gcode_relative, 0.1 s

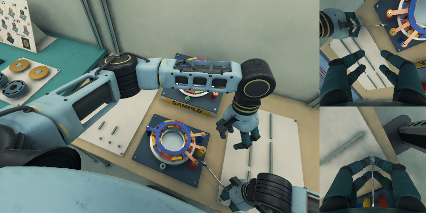R 241 -195 918, 2 4 -100, -85 53 0, 0, tips 19 -6 130, 19 4 130, -19 7 131, -19 -8 130. L 373 -125 1083, -14 -21 -97, 53 81 -26, 31, tips 19 24 131, 19 -23 131, -19 -24 131, -19 23 131. Base. Camera 119 25 1530, 51 21 -83, 38 -93 0

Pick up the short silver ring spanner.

T1 G91 G1 X0.4 Y-0.4 Z0.4
T2 G91 G1 X0.0 Y0.0 Z0.0 A0.0 B0.0 C0.0 S30.7
